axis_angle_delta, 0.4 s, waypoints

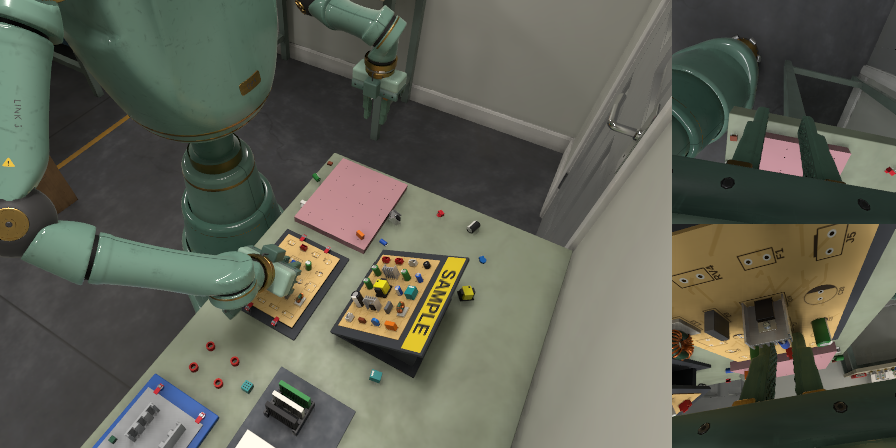R 330 -171 830, 0 70 -71, -100 0 0, 16. L 301 240 907, 0 0 -100, 100 0 0, 30. Base. Camera 650 -555 1585, -30 54 -79, 86 51 1

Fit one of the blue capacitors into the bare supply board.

right position: 0.0 0.0 -0.1; gripper: 1.0
left position: 0.0 0.0 0.0; rotation: 0.22 -0.01 0.97 0.2
